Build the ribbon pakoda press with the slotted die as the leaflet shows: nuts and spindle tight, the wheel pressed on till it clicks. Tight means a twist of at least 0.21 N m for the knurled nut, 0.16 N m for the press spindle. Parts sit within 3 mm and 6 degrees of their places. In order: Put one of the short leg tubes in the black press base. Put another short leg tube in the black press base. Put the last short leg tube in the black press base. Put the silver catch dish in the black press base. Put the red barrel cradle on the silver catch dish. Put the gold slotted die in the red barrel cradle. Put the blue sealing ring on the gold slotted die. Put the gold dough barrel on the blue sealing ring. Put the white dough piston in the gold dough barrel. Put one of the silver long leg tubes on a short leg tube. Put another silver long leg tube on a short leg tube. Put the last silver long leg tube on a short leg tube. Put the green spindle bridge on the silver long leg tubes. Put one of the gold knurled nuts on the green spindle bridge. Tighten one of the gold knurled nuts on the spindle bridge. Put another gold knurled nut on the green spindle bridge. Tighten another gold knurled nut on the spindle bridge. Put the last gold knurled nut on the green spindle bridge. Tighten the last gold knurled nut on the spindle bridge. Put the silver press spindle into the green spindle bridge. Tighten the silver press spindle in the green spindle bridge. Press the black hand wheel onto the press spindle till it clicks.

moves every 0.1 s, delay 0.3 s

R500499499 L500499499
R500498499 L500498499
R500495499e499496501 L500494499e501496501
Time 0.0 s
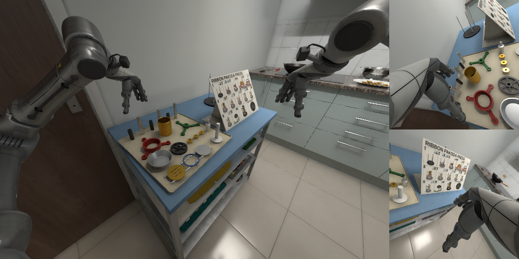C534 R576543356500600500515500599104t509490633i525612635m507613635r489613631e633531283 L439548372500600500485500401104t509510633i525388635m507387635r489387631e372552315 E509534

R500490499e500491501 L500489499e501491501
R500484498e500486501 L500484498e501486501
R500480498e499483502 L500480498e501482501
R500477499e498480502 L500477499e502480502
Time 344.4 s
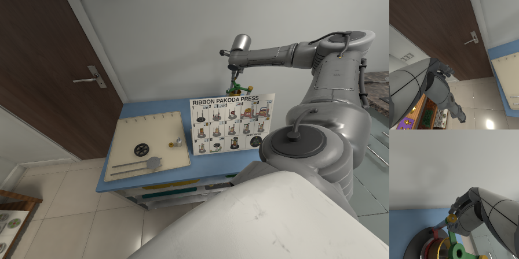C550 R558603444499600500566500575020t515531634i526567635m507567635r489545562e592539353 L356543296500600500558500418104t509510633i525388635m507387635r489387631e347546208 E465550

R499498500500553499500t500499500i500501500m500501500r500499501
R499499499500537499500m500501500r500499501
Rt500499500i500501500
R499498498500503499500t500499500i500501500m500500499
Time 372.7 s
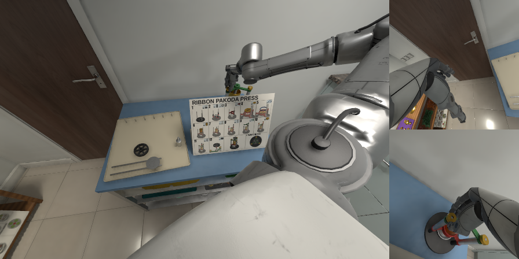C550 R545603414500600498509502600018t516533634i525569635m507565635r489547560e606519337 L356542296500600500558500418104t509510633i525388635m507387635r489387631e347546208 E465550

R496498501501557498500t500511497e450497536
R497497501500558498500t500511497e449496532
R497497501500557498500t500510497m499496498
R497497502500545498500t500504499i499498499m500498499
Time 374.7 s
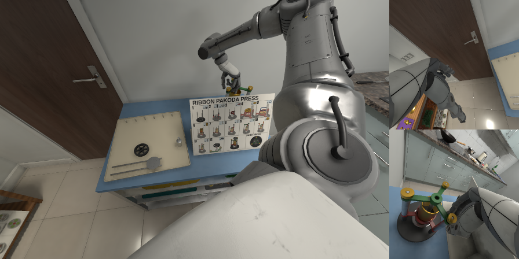C550 R544603414500600500590500456034t515526634i526576636m507576636r489544571e566514360 L356543295500600500558500418104t509510633i525388635m507387635r489387631e347546208 E465550

hold
hold
R501499499500477500500
R501499499500453500500
R500499497500444500500
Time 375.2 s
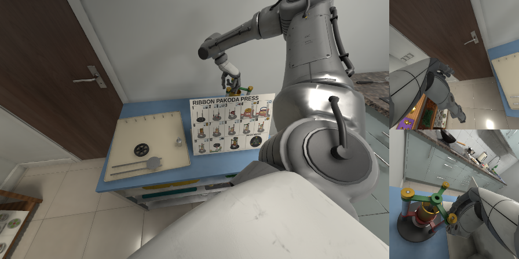C550 R545603414500600500590500456034t515526634i526576636m507576635r489544571e567514360 L356543295500600500558500418104t509510633i525388635m507387635r489387631e347546208 E465550

R500499497501443500500
R500499498501443501500
R500500498500443501500e549512474
R501500498500443501500
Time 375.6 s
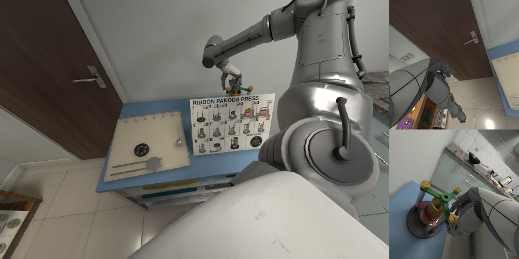C550 R545603414501600499598499518034t515526634i526576636m506576635r489544571e581513354 L356543295500600500558500418104t509510633i525388635m507387635r489387631e347546208 E465550

R501499499501443501500
R501498498501443501500
R500498498500444501500
R501498498500448502500
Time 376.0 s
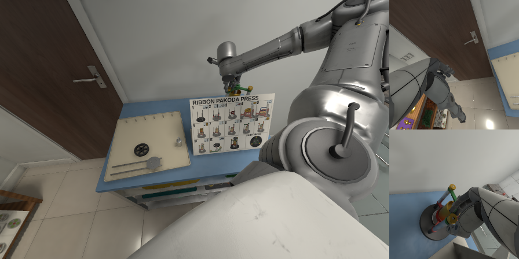C550 R545603414501600499552500586034t515526634i526576636m506576635r489544571e600517342 L356543296500600500558500418104t509510633i525388635m507387635r489387631e347546208 E465550

R501498499500452502500
R501498499500457502500
R500498500500462502500
R501497500501466501500
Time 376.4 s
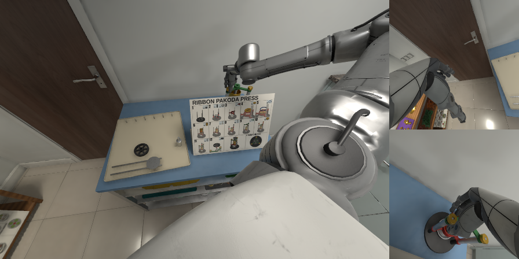C550 R545603414502600499475502597034t515526634i526576636m506576635r489544571e611519332 L356543296500600500558500418104t509510633i525388635m507387635r489387631e347546208 E465550

R501498500501468501500t500501500i500497500m500498500
R500498499500468501500t501504500i500494500m500495500
R499498499499467500500i500494500m500495500
R498497499499467500500t501504500i500499500m500495500
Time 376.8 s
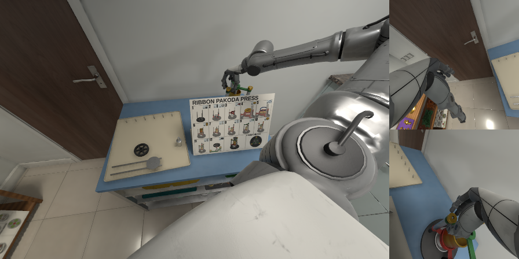C550 R545603414501600500428501569034t515526634i526575636m506576635r489544571e611519332 L356543296500600500558500418104t509510633i525388635m507387635r489387631e347546208 E465550

R499498499499461500500t501504500m500495500e478508526
R499498498499451500500m500495499
R499499498498445500500t501503500m500499499
R498499498498443500500t501503500
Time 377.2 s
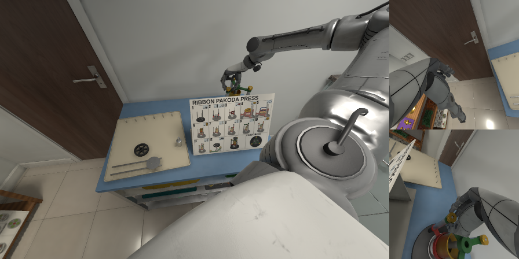C550 R545603415501600501404501527024t515530634i526572636m506570636r489544571e604519339 L356543296500600500558500418104t509510633i525388635m507387635r489387631e347546208 E465550

R499499498498472500500t500501501
R500499497499517499500t500503499i499496499m500497499e507494493
R501498496499547499500t501508498i499494499m500495499r500500497
R502497496500556499500t501510497i499493499m500495499
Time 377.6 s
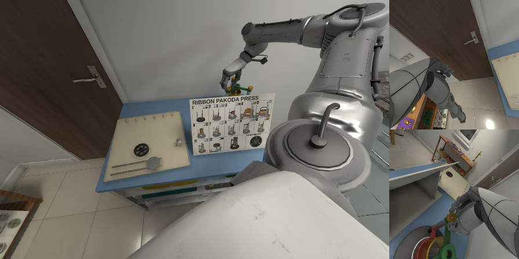C550 R545603415499600501411500453022t515532634i526573636m506568635r489544571e591525351 L356543295500600500558500418104t509510633i525388635m507387635r489387631e347546208 E465550

R502498497501552500500t501511497i499495499m500495499r500500497
R500498498501543501500t500510497m500494498r500500497
R499498498501537501500t500509497r500500497
R499498498501534500500t500509497r500501497
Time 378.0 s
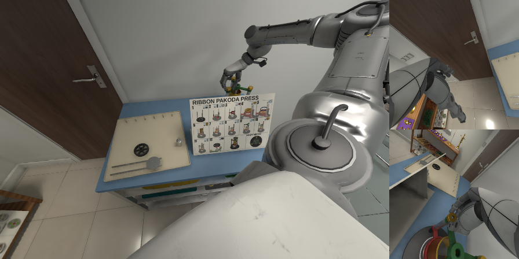C550 R545603415502600500401502516019t516534634i526571636m507568635r489544568e604519339 L356542295500600500558500418104t509510633i525388635m507387635r489387631e347546208 E465550

R499498498501533501500t500509497r500501497
R499498498502533501500t500510498r500501497
R499498498502533500500t500510498r500501497
R498498498501536500500t500510498r500501497
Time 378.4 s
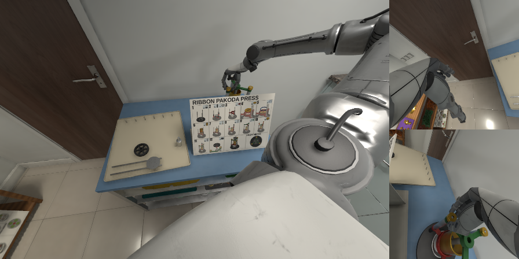C550 R545603415502600499424502565019t516533634i525570636m507567635r489544565e611519331 L356542296500600500558500418104t509510633i525388635m507387635r489387631e347546208 E465550

R498498498501542501500t500510497
R498498499502547501500t500510497r500501499
R498498499502552500500t500510497e479501525
R498498500501555499500t500510497i500496499
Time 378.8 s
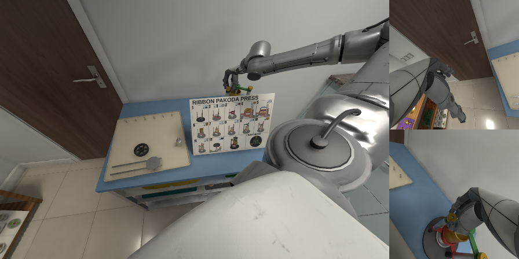C550 R545603414501600499466502594019t516533634i525570636m507567635r489546561e611520331 L356542296500600500558500418104t509510633i525388635m507387635r489387631e347546208 E465550

R498498500501557499500t500510497
R498498500501557499500t500511497i500497499e457502538
R498497501500557499500t500511497
R499497501500557499500t500511497e452499533
